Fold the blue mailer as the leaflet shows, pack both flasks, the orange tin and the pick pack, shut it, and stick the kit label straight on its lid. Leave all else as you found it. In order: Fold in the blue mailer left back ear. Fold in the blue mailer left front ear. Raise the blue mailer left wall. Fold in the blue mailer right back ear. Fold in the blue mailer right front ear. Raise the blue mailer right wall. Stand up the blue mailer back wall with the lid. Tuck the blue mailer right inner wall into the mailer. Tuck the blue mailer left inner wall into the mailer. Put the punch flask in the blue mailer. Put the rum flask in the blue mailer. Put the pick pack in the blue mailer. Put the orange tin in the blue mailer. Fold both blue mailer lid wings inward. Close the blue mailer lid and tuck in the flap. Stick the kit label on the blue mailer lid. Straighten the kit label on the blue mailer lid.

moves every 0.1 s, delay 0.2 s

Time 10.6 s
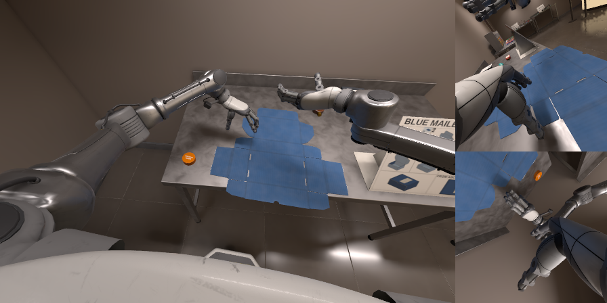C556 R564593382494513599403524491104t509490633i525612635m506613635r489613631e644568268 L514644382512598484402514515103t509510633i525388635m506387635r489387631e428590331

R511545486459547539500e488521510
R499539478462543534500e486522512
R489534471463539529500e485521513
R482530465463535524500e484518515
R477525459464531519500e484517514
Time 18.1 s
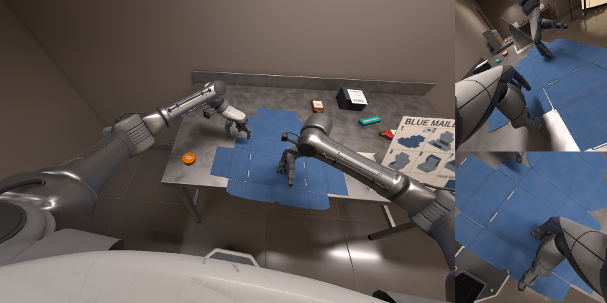C556 R555654329481576438507564577104t509490633i525612635m507611635r489612631e624601275 L513656382512598483402514515048t511495634i516407634m506453581r489457572e431595329

Rm500504500r500503500 Li500503495
Lt501496497i500500499
R499507494496500502500m499506500r499505500 Lt500492500i501509498m500500498r500500499
Rm499507500 Lt500501500i500501499m500500499r501500500
Rr499506499 Lt500498500i500503499r501500500
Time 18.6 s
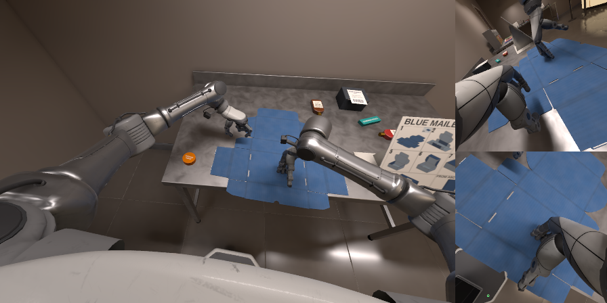C555 R555655330482579441507561579104t509490633i525612635m507609635r489610632e624602274 L513656383512598484402514515034t514484626i516414626m506453581r489457571e431595329

Rm499508500 L500498499t500491499i501508498m500500498r500500498
Rr499507499 Lt500499499i500499500m500500501r499500500
Rm500509500 Lt500503498i500496500
hold
Rm500510499r500508498
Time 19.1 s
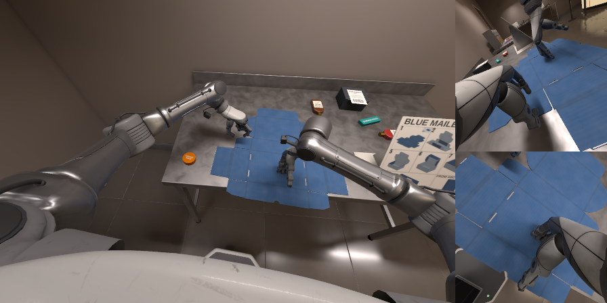C555 R555655330482579441507561579104t509490633i525612635m506610635r488611632e624602274 L513656383512598484402514515025t515478625i517421625m506453579r489457570e431595330

Rm500510499 Lt500501500
R499509495m500511499r500508498
R499510495r500509497
Rm500512499
Rm500513498r500510497
Rm500514498r500511497
Rm500515498
Rr500512497 L501506500
R500510495m500516498 L503518500
Rr500512497 L504524499
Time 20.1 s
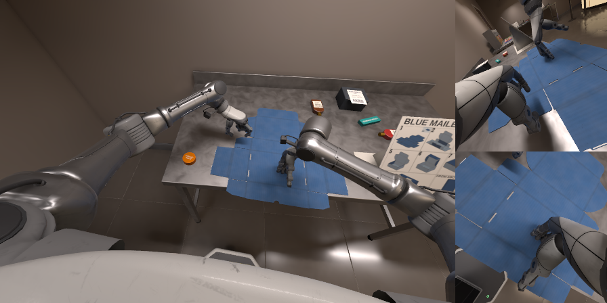C555 R555655330483579441508561579104t509490633i525612635m506610635r489611632e624602274 L513656383512598484402514515032t514483624i517416625m506453580r489457571e431595330

Rm500517498 L504522499
Rr499513496 L505514499
Rm499518498 L510506498
Rr499514496 L511500499
Rm499519497 L508499499
